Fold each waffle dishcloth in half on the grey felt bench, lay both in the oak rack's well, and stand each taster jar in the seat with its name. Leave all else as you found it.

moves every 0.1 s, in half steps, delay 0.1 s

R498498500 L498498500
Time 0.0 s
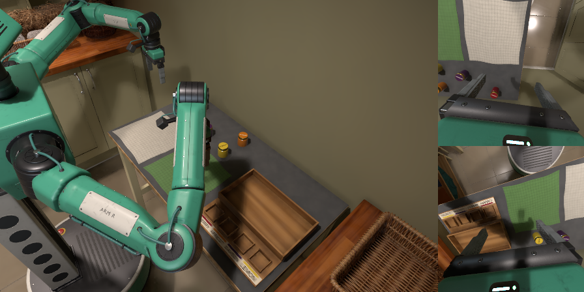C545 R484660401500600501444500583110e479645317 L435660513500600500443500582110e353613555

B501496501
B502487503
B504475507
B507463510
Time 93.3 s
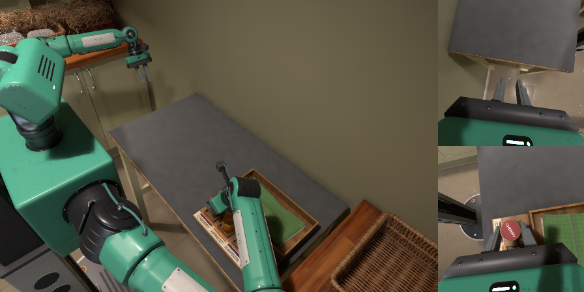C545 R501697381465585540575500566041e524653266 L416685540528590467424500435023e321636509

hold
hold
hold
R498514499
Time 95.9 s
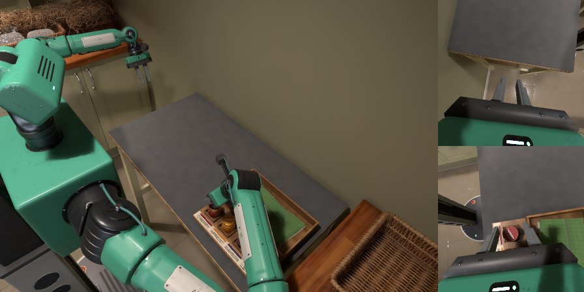C545 R500690385465585540575500566053e527653269 L416685540528590467424500435023e321636509

R496434560500500500500
R497448549
R497466530
R498484512
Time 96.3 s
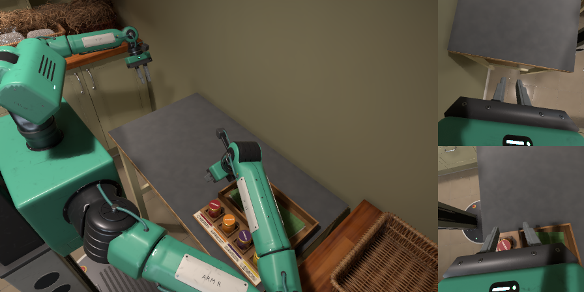C545 R500677397465585539575500566053e535655285 L416685540528590467424500435023e321636509

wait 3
R499500497
hold
R499500497
hold
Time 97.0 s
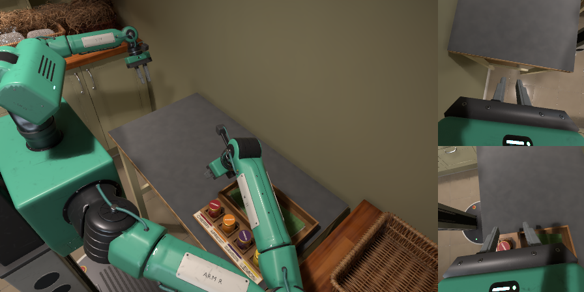C545 R500677398465585540575500566053e536655288 L416685540528590467424500435023e321636509

R499500496
hold
hold
hold
hold
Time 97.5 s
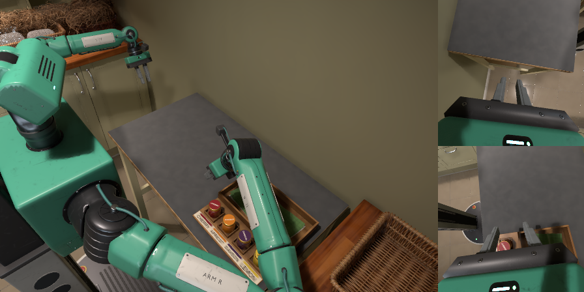C545 R500677397465585540575500566053e536655287 L416685540528590467424500435023e321636509

hold
hold
hold
hold
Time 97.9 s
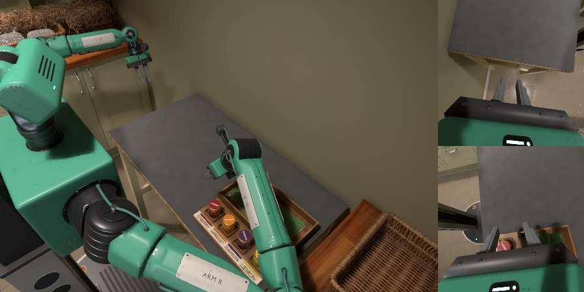C545 R500677397465585540575500566053e536655287 L416685540528590467424500435023e321636509

hold
hold
hold
hold
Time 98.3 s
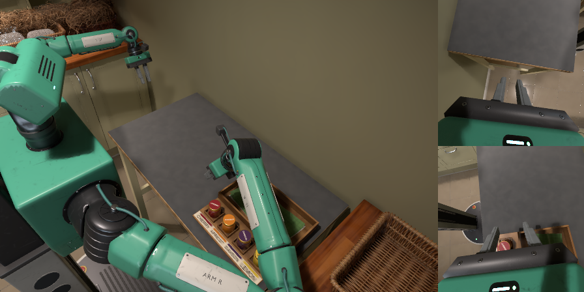C545 R500677397465585540575500566053e536655287 L416685540528590467424500435023e321636509

done
